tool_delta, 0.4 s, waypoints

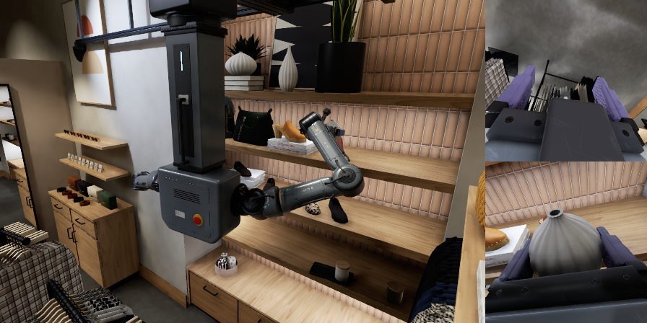R 433 232 1365, 64 16 75, 76 -1 -65, 91. L -294 879 1555, 0 100 0, 85 0 -53, 94. Base. Camera 1131, 0 27 96, 100 0 0

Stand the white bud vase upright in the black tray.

R359480537504494500490 L500500500
